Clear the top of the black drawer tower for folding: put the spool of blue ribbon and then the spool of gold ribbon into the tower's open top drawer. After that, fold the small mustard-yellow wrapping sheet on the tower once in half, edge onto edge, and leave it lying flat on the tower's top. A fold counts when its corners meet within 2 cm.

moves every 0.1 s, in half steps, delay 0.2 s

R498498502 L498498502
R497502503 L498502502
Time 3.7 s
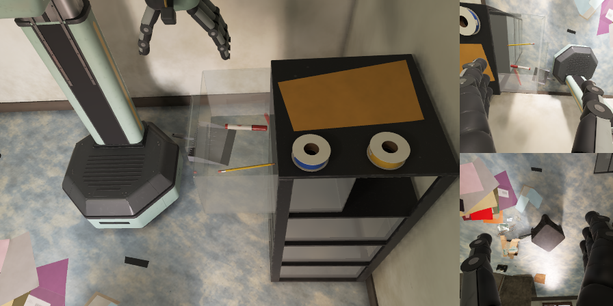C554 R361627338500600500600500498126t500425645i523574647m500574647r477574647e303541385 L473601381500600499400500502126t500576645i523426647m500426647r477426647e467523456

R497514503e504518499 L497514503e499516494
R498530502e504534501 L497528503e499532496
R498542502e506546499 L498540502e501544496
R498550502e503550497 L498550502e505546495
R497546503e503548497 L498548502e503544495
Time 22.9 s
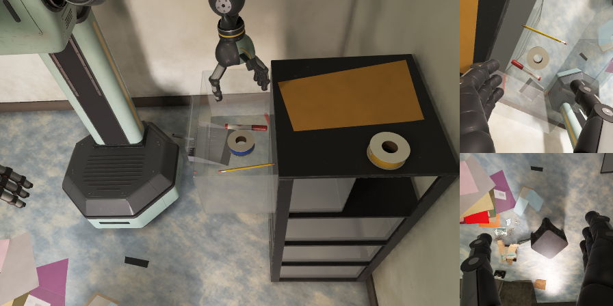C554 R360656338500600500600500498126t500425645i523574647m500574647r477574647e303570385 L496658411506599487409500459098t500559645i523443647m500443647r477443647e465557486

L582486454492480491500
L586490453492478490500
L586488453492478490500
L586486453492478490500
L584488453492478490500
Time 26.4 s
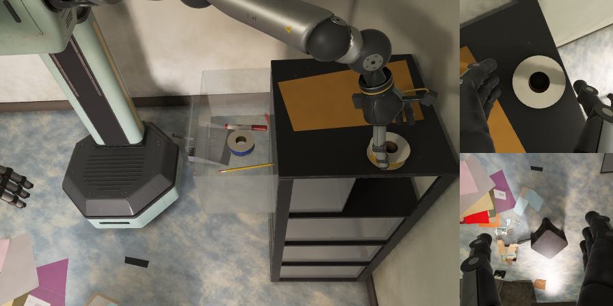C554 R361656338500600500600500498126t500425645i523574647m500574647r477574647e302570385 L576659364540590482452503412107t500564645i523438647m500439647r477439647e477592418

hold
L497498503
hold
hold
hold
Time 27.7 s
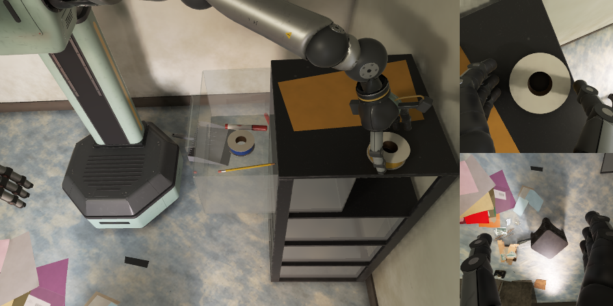C554 R361656338500600500600500498126t500425645i523574647m500574647r477574647e302570385 L576663364540590481452503412107t500564645i523438647m500439647r477439647e477593419

Lt500488500i500509500m500510500r500510500
Lt500490500i500511500m500511500r500511500
Li500511500m500512500r500511500
Lt500495500i500511500m500512500r500511500
Lt500495500i500510500m500505500r500505500
Lt500502500i500504500m500500501r500505500
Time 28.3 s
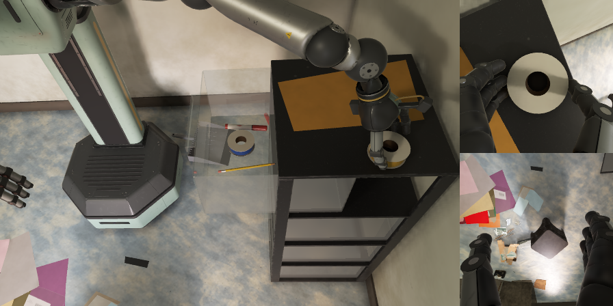C554 R361656338500600500600500498126t500425645i523574647m500574647r477574647e302570385 L576663364540590481452503412081t500551645i523451647m500453647r477452647e477593419

Li500499500m500501500r500501500
Lt500499501i500500499m500503500r500502500
Lt500494501i500502500m500505500r500503500
Lt500491501i500504500m500506500r500504500
Lt500492500
Lt500490499i500505499m500509499r500507499
Lt500490499m500510499
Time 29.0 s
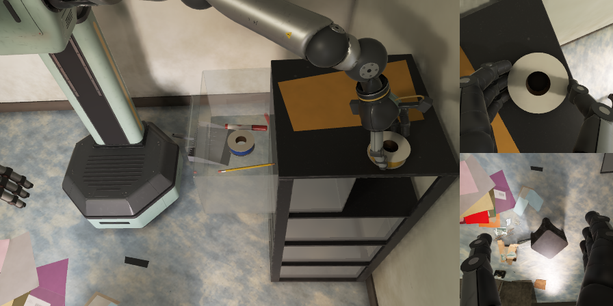C554 R361656338500600500600500498126t500425645i523574647m500574647r477574647e302570385 L576663364540590481452503412078t500551646i523458647m500455647r477458647e478593419

Li500504499r500508499
Lt500490500i500502500r500507500
L495496503
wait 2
L493488506500500500500
L487476507
L482460510
L474448514500502500500
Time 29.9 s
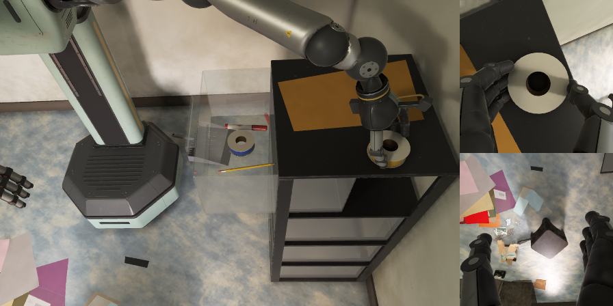C554 R361656338500600500600500498126t500425645i523574647m500574647r477574647e302570385 L576662364540590482453503412076t500550645i523462646m500456647r477459647e477593419

L458450513500508500500t500489500i500504500m500510500
L441462513500514500500e506446554
L429478513500520500500
L422490511500524502500i500501500
L418498509500528502500e495456560
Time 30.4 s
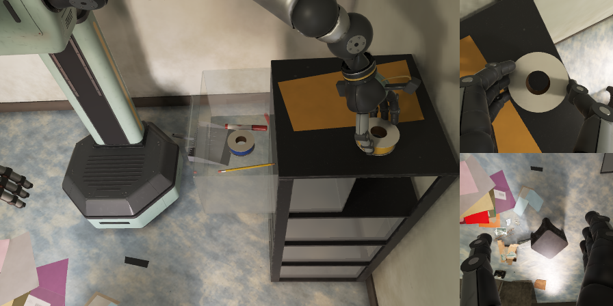C554 R361656338500600500600500498126t500425645i523574647m500574647r477574647e302570385 L566651367539589478446503416076t500550645i523464646m500456647r477461647e478579429

L406500512500532500500e489452562
L393500515500536500500
L390500513500538502500
L392502513500536502500
L392504513500538502500
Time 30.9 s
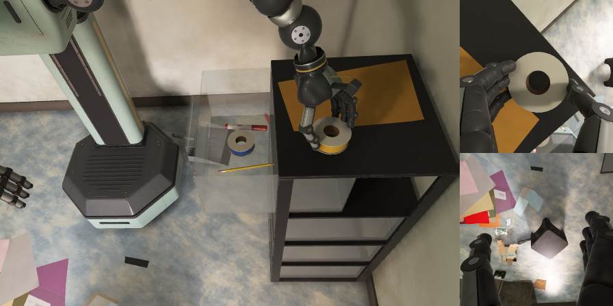C554 R360656338500600500600500498126t500425645i523574647m500574647r477574647e303570385 L541652370532589468424504435076t500550645i523464646m500456647r477461647e476566451

L392504513500538502500
L392502513500538502500
L392504513500538502500
L396504512500536502500
L406512512500534502500
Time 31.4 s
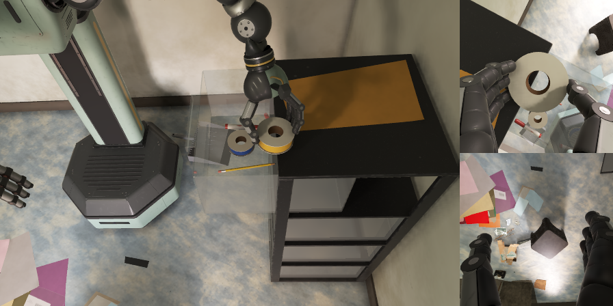C554 R361656338500600500600500498126t500425645i523574647m500574647r477574647e303570385 L512654372518590460406504465076t500550645i523464646m500456647r477461647e472559465

L426530510500526500500
L449552509500518500500
L475574505500510502500
L490588502
L497594503
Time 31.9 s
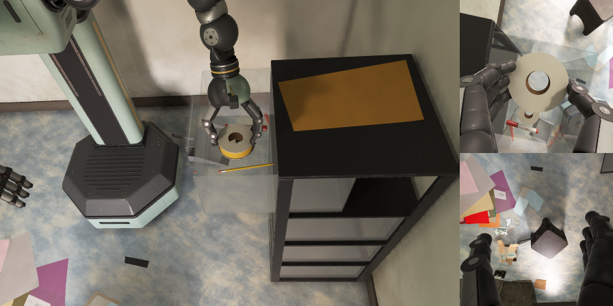C554 R361656338500600500600500498126t500425645i523574647m500574647r477574647e303570385 L492663374508590457401504489076t500550645i523464646m500456647r477461647e471559470

L498596502
L498592502
L497590505
L497590505
L498580502
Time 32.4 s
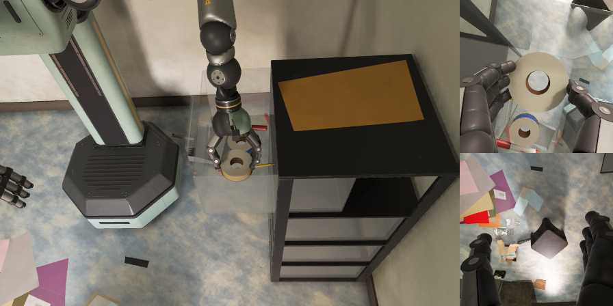C554 R361656338500600500600500498126t500425645i523574647m500574647r477574647e303570385 L492690374507590457401503490076t500550645i523464646m500456647r477461647e480573462

L498568502
L497554503
L497544503
L498532502
L498522502
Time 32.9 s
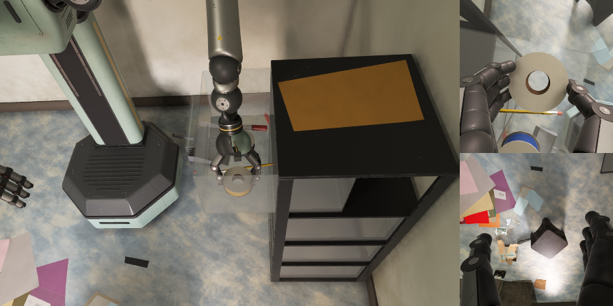C554 R361656338500600500600500498126t500425645i523574647m500574647r477574647e303570385 L492710374507590457401503490076t500550645i523464646m500456647r477461647e486588457

L498512502
L498504502
hold
hold
hold
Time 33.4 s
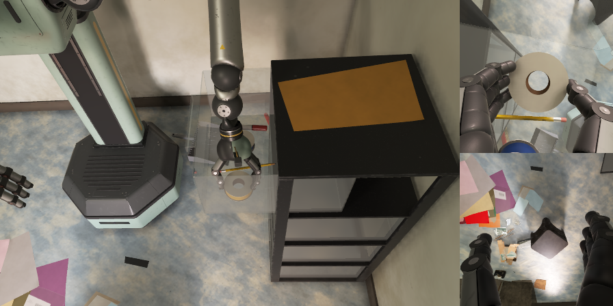C554 R361656338500600500600500498126t500425645i523574647m500574647r477574647e303570385 L492715374507590457401503490076t500550645i523464646m500456647r477461647e487593455

hold
hold
L502496500
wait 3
L498500502
L498504502
L498506502
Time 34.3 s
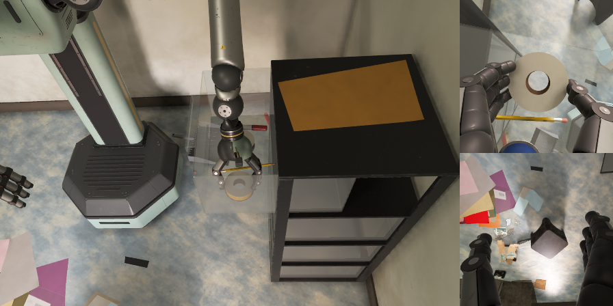C554 R361656338500600500600500498126t500425645i523574647m500574647r477574647e303570385 L492715374507590457401503490076t500550645i523464646m500456647r477461647e487593455

L498504502
L498504502
L498506500
L498506500
L498496502
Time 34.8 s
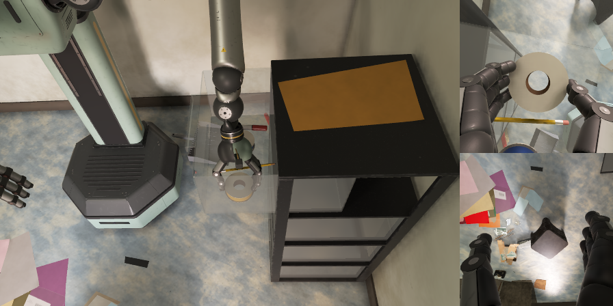C554 R361656338500600500600500498126t500425645i523574647m500574647r477574647e303570385 L492717374507590457401503490076t500550645i523464646m500456647r477461647e487594455

hold
hold
hold
hold
hold
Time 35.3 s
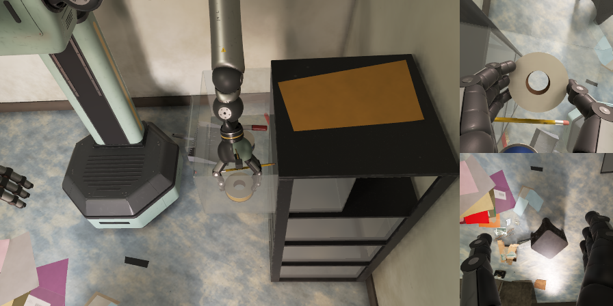C554 R361656338500600500600500498126t500425645i523574647m500574647r477574647e303570385 L492716374508590457401503489076t500550645i523464646m500456647r477461647e487594455

L498496500t500493500m500506500r500504500
L498494500t500499500m500501500r500501500
Lt500501500i500499500m500499500r500499500
L498496502
Lt500501500i500498500m500499500r500499500
Lt500501500i500498500m500499500r500499500
Lt500504500i500495500m500496500r500495500
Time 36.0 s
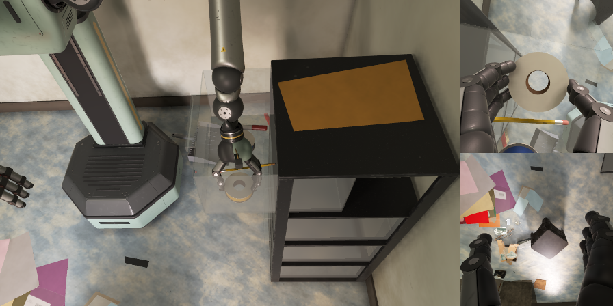C554 R361656338500600500600500498126t500425645i523574647m500574647r477574647e303570385 L492716373507590457401503490079t500551645i523464646m500455647r477459647e487594455

Lt500508500i500489500m500492500r500489500
Lt500510500i500483500m500490500r500486500
Li500484500m500491500r500488500
Lt500504500m500495499
Lt500499500
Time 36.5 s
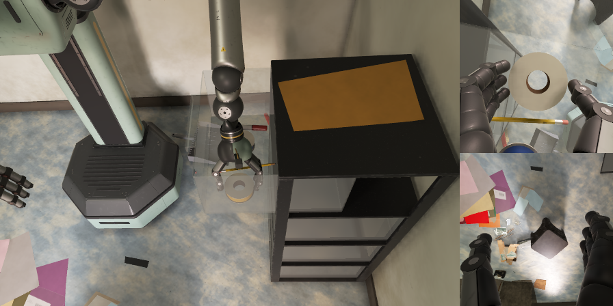C554 R361656338500600500600500498126t500425645i523574647m500574647r477574647e303570385 L492716374507590457401503490092t500557645i523453646m500448647r477450647e487594455

hold
L498496502
L498490502
L498480502
L498462500498500500500
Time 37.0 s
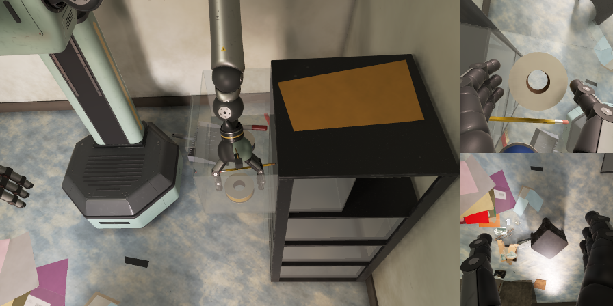C554 R361656338500600500600500498126t500425645i523574647m500574647r477574647e303570385 L492716374507590457401503490098t500559645i523443646m500443646r477443647e487594455

L498446500
L500428502
L498416502
L498406500
L500398498
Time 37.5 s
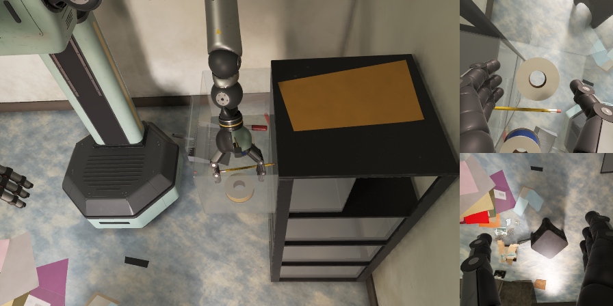C554 R361656338500600500600500498126t500425645i523574647m500574647r477574647e303570385 L492702374507590456401503489098t500559645i523443646m500443646r477443647e485584457

L500396502
L498396500500500500500
L498398500
L500398502i500499500m500499500
L506406507502500498500t500504499i500496500m500496500r500495499
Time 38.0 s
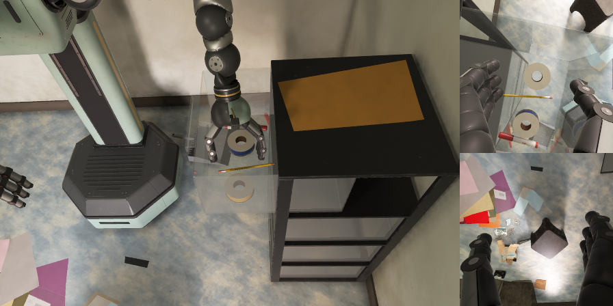C554 R361656338500600500600500498126t500425645i523574647m500574647r477574647e303570385 L492675374508590456401503489098t500559645i523443646m500443646r477443647e477566464

L511416512505498495500t500508499i500492500m500492500r500492499
L525442523512496489500t500511500i500490500m500490500r500489500
L541468536519496482500t500507501i500491500m500491500r500491500
L551486546522494477500t500504501i500494500e483478479
L554494552524494476500t500504500r500498500e497496484
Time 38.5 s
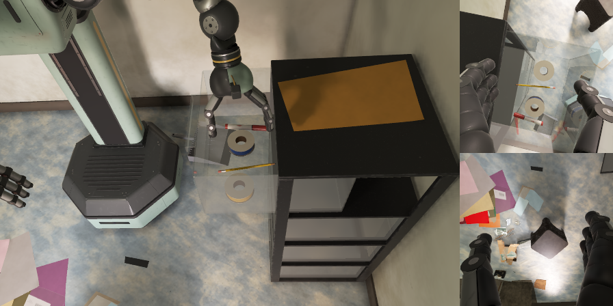C554 R361656338500600500600500498126t500425645i523574647m500574647r477574647e303570385 L497655378514591462401510487114t500566645i523434647m500434646r477434647e467553469

L559498555525494474500e497494476
L559498555525494474500e500496471
L557498553525492474500e504502471
L557500553525492474500e501500465
L556498551523494475500
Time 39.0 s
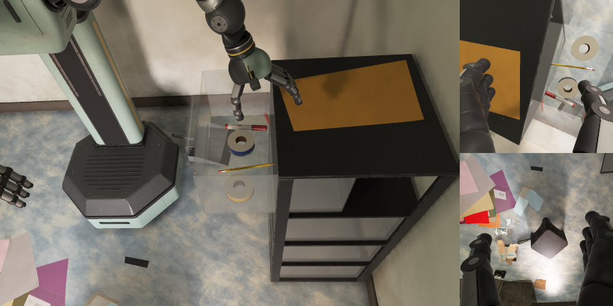C554 R361656338500600500600500498126t500425645i523574647m500574647r477574647e303570385 L512654392536592485407534487123t500571645i523430646m500431646r477430647e464549465

L549498547522494477500
L534498534515496484500
L521498522510496490500
L509498512
L501498506502500498500
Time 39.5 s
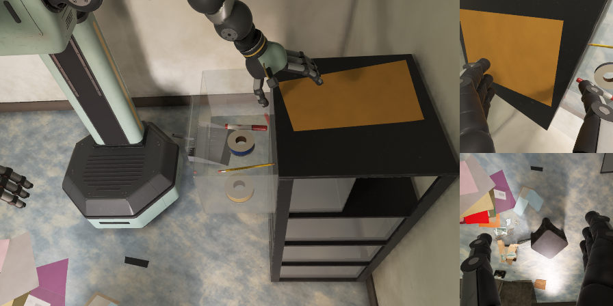C554 R361656338500600500600500498126t500425645i523574647m500574647r477574647e303570385 L526654404553585504416553490124t500572645i523430646m500431646r477430647e463549457

hold
hold
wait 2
L498504502t500501500i500499500m500499500r500499500
L498514502
L497528503
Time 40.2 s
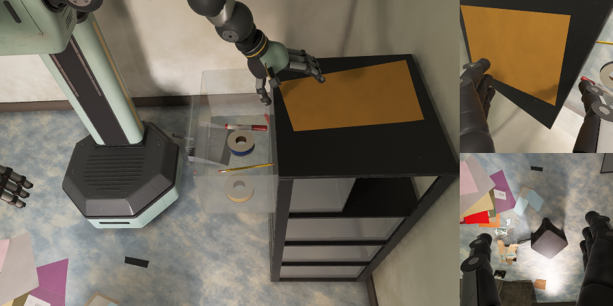C554 R361656338500600500600500498126t500425645i523574647m500574647r477574647e303570385 L526654405554584505417554491124t500572645i523430646m500430646r477430647e463549455

L497538503
L499546504
L499550504
L497548505
L497544505
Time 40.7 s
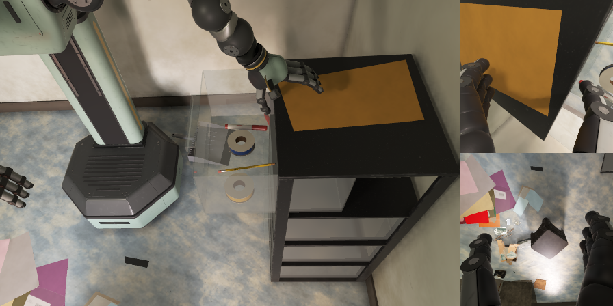C554 R361656338500600500600500498126t500425645i523574647m500574647r477574647e303570385 L527664405554584505417554491126t500573645i523429646m500429646r477429646e467553453

L498530502
L498518502
L498506500500500500500
hold
hold
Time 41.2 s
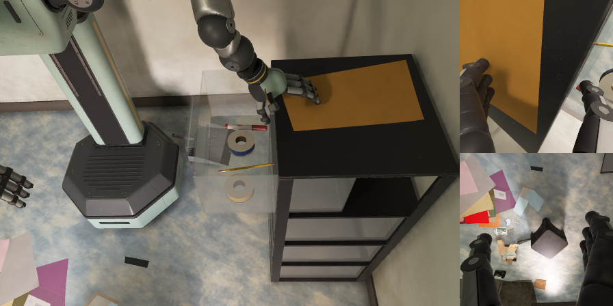C554 R361656338500600500600500498126t500425645i523574647m500574647r477574647e303570385 L527674405554584506417554491126t500573645i523429646m500429646r477429646e471559450

hold
L498500502
L498502502
L497504503
L497504503
L498504502
L498504502
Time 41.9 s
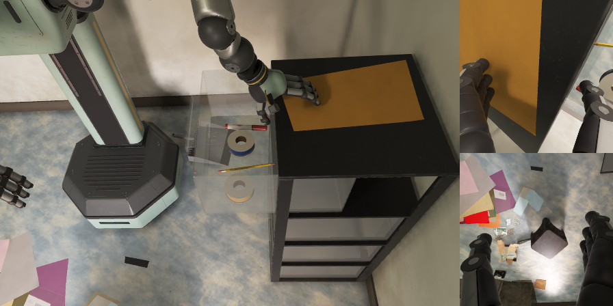C554 R361656338500600500600500498126t500425645i523574647m500574647r477574647e303570385 L526675405554584506417554491126t500573645i523429646m500429646r477429646e472559449

L498504502
L498504502
L498504502
L498506502
L498498502
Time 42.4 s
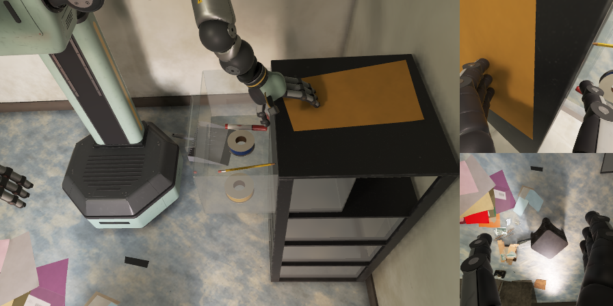C554 R361656338500600500600500498126t500425645i523574647m500574647r477574647e303570385 L527676405554584506417554491126t500573645i523429646m500429646r477429646e472560449

Lm500501501
hold
hold
hold
hold
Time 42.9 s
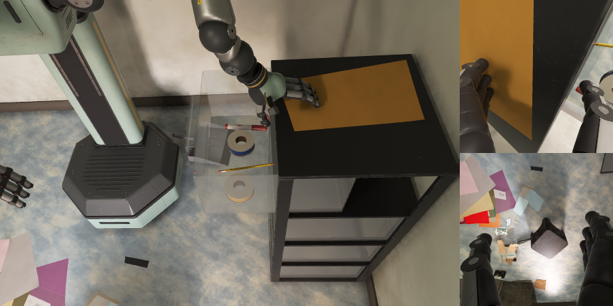C554 R361656338500600500600500498126t500425645i523574647m500574647r477574647e303570385 L526677405554584506417555491126t500573645i523428646m500428646r477428646e472560448

L494498501
L488498501m500502500
L480498500
L471498500
L467498499m500502501
L463498498
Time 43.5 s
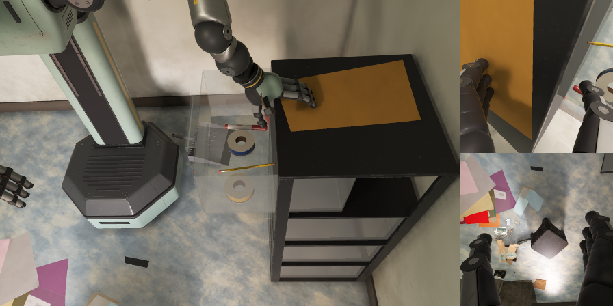C554 R361656338500600500600500498126t500425645i523574647m500574647r477574647e303570385 L524677405554584506417555491126t500573645i523428646m500429646r477429646e472560448

L461498498
L461498498
L461498500
L463498498
L463498498m500502501
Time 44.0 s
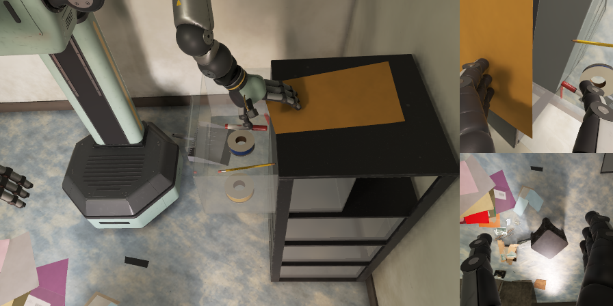C554 R361656338500600500600500498126t500425645i523574647m500574647r477574647e303570385 L514677404554584506417555491126t500573645i523429646m500429647r477429646e471559447

L463498498
L463498500
L465498499
L476498501
L486498501
